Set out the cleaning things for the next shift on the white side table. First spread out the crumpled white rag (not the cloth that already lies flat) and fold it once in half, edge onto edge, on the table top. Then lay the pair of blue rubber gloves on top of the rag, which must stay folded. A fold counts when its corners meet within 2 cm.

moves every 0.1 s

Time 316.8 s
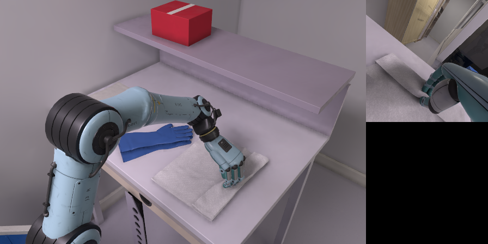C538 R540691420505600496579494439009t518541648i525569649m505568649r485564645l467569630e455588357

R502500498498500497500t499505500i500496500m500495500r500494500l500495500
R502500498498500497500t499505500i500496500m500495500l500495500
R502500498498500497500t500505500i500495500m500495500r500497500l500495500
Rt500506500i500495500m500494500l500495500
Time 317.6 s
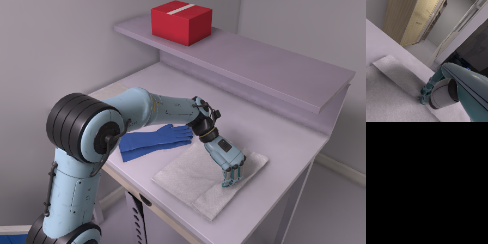C538 R541691419509599493578489439000t518542650i525561650m505560650r485557645l467560630e456588358

R507480494502500502500t502522493i499492497m500494497
R511472490503500504500t502523493m501494497
R514471488504500505500
R512479490
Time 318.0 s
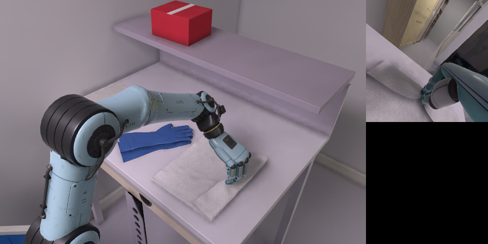C538 R544684417505600496579494439000t518543650i525560649m505559650r485557645l467560630e454587354

R507488494i499492497
Rt502523493
hold
R500499500
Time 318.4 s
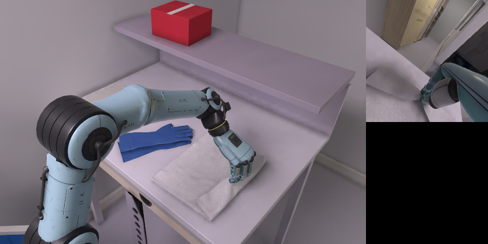C538 R545681415503600498579496439000t518543650i525560649m505559650r485557645l467560630e454587353

Rm500494497
hold
hold
Rt502523493
hold
hold
Ri499491497
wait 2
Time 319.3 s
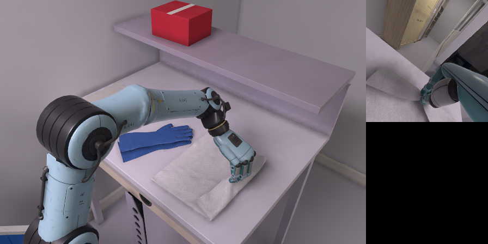C538 R545681416503600498579496439000t517544650i525561650m504559650r485557645l467560630e454587353

R507492494500502500500
R514486488500504500500
R522486481499505500500
R526492476499505500500
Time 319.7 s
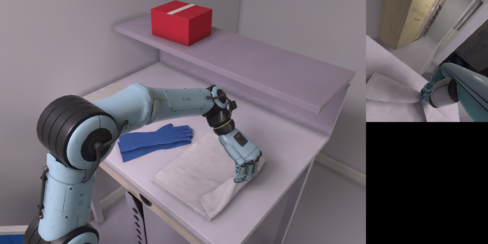C538 R550678412503600497577496436000t517544650i525561650m504559650r485557645l467560630e454587352

R527502475
R526510476
R521518480
R517522485
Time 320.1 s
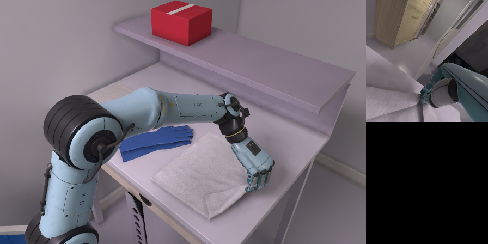C538 R557681404503600497575496434000t517544650i525561650m504559650r485557645l467560630e456587353

R512524489
R509522492
R505516494
hold
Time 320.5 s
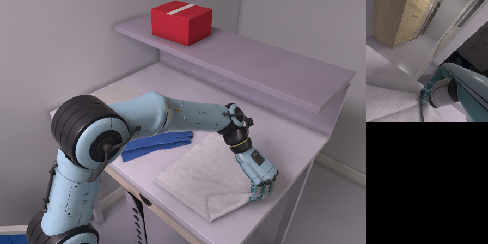C538 R560688402503600497575496434000t517544650i525561650m504559650r485557645l467560630e459588354

hold
R500501500
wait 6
Rt502521493i499492497m501495497r500501500l500501500
Rt502508496i500504500m500506499r499511501l499508501
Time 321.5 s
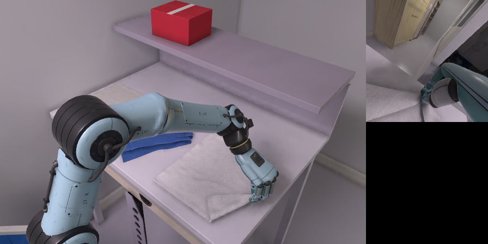C538 R560688402503600497575495434000t517544650i525561650m504560650r485557645l467560630e459588354

Rt501489499i500519501m500520500r499525501l498520501
Rt501478498i500526501m500524500r499528500l500528500
Rt500475499i500523499m501516499r501517499l501519500
Rt500486499i500514498m500513499r501510499l501511499
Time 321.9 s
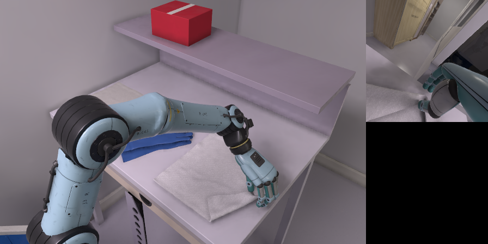C538 R560688402503600497575495434039t518526648i525584651m505582649r484585645l466586631e459588354

Rr501505500l501506499
hold
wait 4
R500499500
hold
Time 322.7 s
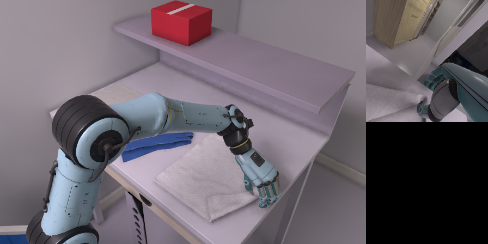C538 R560688402503600497575495434051t518521648i525590649m504590649r485590645l467592630e459588354

R499495501
R496486504500499500500
R492477512500497500500
R488476528500493500500
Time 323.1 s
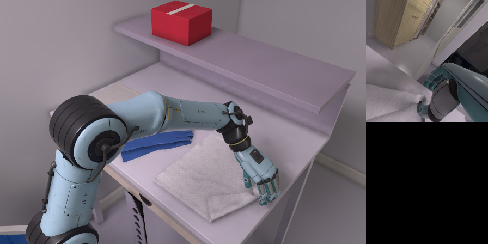C538 R559685403504600497576495435051t518521648i525590649m504590649r485590645l467592630e458588353

R485481544501489501500
R483488557501485501500
R482493563501483502500
R480498566501481502500
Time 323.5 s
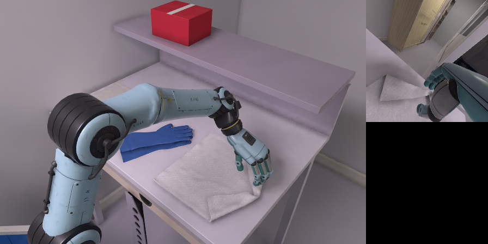C538 R555680418503600497584496446051t518521648i525590649m504590649r485590645l467592630e457587356

R480502567502481502500
R478508566502481502500
R479514561502482502500
R482521549502486502500
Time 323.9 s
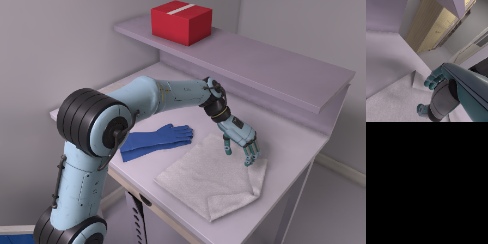C538 R548681439502600499593498464051t518521648i525590649m504590649r485590645l467592630e459588362

R488526535502490501500
R493527520501494501500
R497524509
R498516503
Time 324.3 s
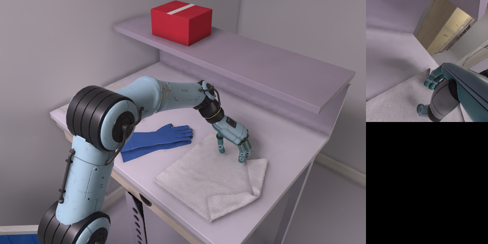C538 R545689448500600499596499472051t518521648i525590649m504590649r485590645l467592630e461590368

hold
R500503500501500500500
hold
hold
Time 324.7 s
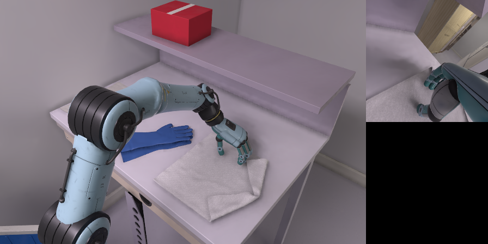C538 R545691448500600500596500472051t518521648i525590649m504590649r485590645l467592630e461591368

hold
R511500494500499500500
R523500489500498500500
R534500484500498500500
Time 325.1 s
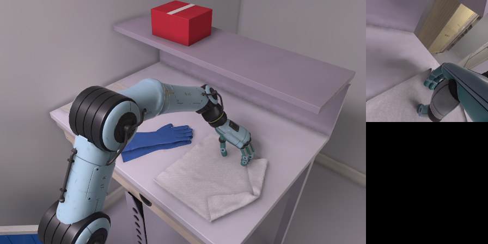C538 R549691446500600500596500473051t518521648i525590649m504590649r485590645l467592630e462591368

R539499483500497500500
R541499482e514498500
R542499481500497500500
R542500481500497499500
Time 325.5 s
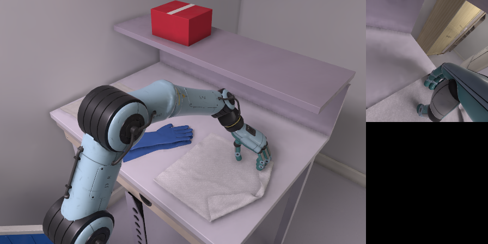C538 R562691441499600500597501476051t518521648i525590649m504590649r485590645l467592630e466590368

R541499481500497499500
R541500481500497499500
R539497480
R528486479
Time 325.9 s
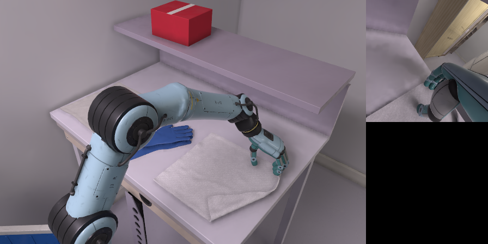C538 R574691434500600500598500479051t518521648i525590649m504590649r485590645l467592630e471591367

R511473478500503499500
R484470479500509499500
R460475481500516500500
R444483483500521500500
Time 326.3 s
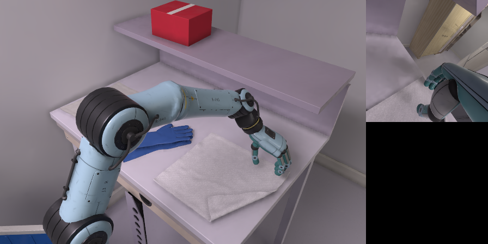C538 R570683428500600501595500470051t518521648i525590649m504590649r485590645l467592630e467589363

R437487484500523500500
R435490485499524500500
R435493485499525501500
R436497486499525501500
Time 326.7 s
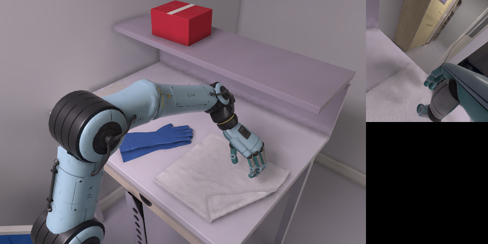C538 R550680424501600501584499446051t518521648i525590649m504590649r485590645l467592630e457587357

R437500487499525501500
R438503487499525502500
R439505487499525502500
R439508486499524502500
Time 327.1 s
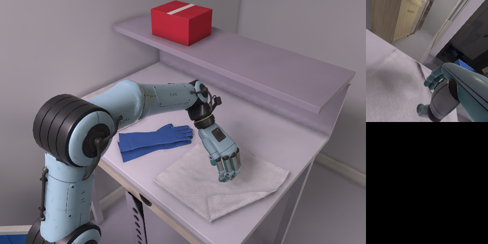C538 R531680420501600501567500425051t518521648i525590649m504590649r485590645l467592630e452586353

R442511486499521501500
R452515485499515501500
R465519486499509501500
R479516490
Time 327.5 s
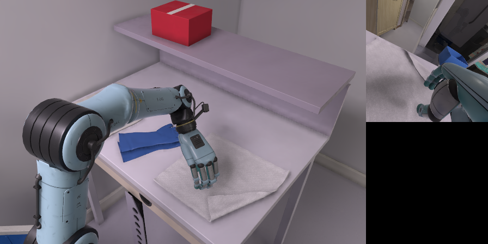C538 R516685415502600500554499416051t518521648i525590649m504590649r485590645l467592630e449586350

hold
hold
hold
R499500500500500501500
hold
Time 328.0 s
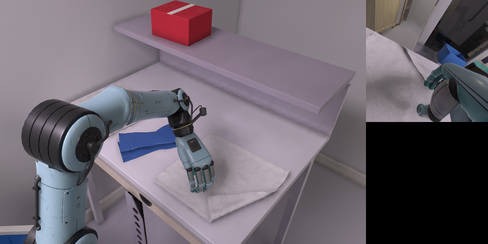C538 R514687415500600500553500415051t518521648i525590649m504590649r485590645l467592630e449586350

hold
R500506500
R500511500
R501514498
R503513496
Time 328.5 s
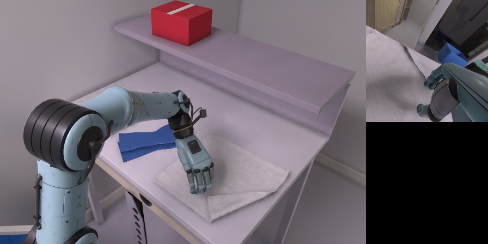C538 R514689415500600500553500415051t518521648i525590649m504590649r485590645l467592630e449586350

R505509491
R508505485
R511501476
R514500468
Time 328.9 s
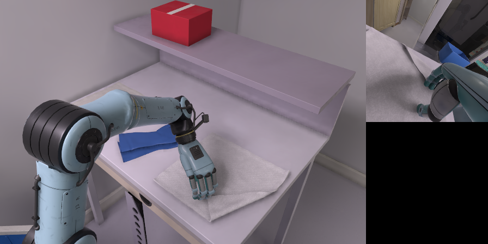C538 R517692411500600500553500415051t518521648i525590649m504590649r485590645l467592630e449587349

R516499463
R518500461500501500500
R518499460
R518500460
